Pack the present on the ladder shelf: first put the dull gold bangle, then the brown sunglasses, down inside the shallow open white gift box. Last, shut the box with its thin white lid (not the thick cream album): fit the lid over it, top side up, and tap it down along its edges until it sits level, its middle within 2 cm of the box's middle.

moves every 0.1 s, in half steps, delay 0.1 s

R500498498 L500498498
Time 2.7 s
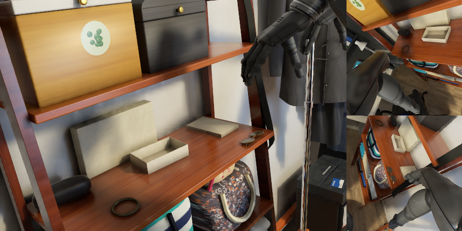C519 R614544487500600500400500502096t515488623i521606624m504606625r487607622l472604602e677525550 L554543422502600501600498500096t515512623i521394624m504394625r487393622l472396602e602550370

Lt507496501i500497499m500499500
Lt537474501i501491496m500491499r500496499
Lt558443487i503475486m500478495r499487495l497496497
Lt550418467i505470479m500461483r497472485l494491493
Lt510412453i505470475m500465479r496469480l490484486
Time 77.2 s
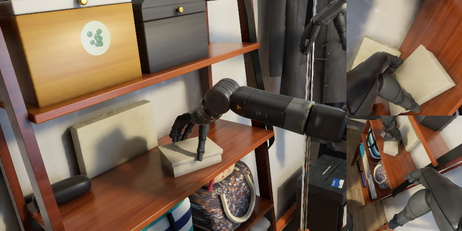C519 R614544487500600500400500502096t515488623i521606624m504606625r487607622l472604602e677525550 L505600457472596497542510410096t515511624i521396625m505397625r488402622l473404606e590569394

L500508502491500493500
L502508500
L502510498496500498500
hold
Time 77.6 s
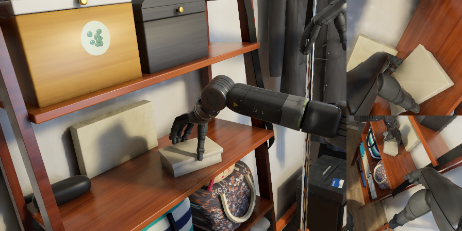C519 R614544487500600500400500502096t515488623i521606624m504606625r487607622l472604602e677525550 L505601458476597493543504410096t515511623i520395625m504397625r487402622l473404606e590570401

L500498496500500500500
hold
L500500498
hold
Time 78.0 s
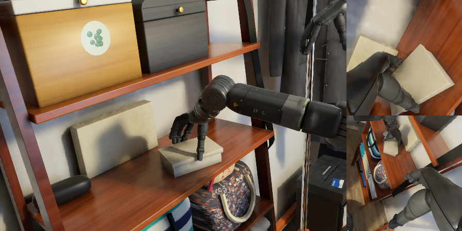C519 R614544487500600500400500502096t515488623i521606624m504606625r487607622l472604602e677525550 L505600458475597494542505410096t515511623i521395625m504397625r487402622l473403606e590570400

Li501506502m499506500
hold
L500500498500500500500
L500500498502500500500
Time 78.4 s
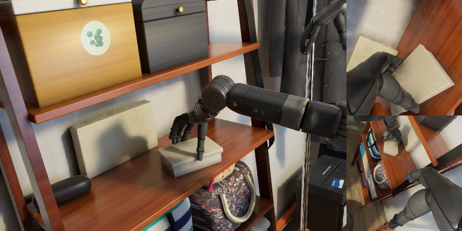C519 R614544487500600500400500502096t515488623i521606624m504606625r487607622l472604602e677525550 L505600458476597493543505410096t515511623i521395625m504397625r487402622l473403606e590570400

L500498500504500502500
L500498502
L500498502
L500500502
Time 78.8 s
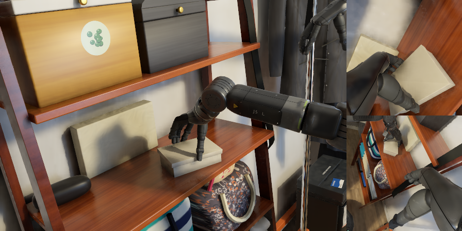C519 R614544487500600500400500502096t515488623i521606624m504606625r487607622l472604602e677525550 L504601458475597495542507410096t515511623i522396625m504397625r487402622l473403606e590570399

L502504502498500498500
L502506500496500498500
L502506498496500498500
hold
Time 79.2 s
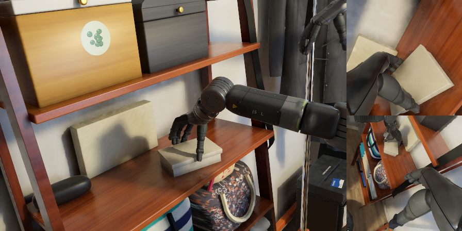C519 R614544487500600500400500502096t515488623i521606624m504606625r487607622l472604602e677525550 L504602459476597494543505410096t515511623i522396625m504397625r487402622l473403606e590571402

L500502498498500500500
L500500498
hold
Lt501487503i499505501
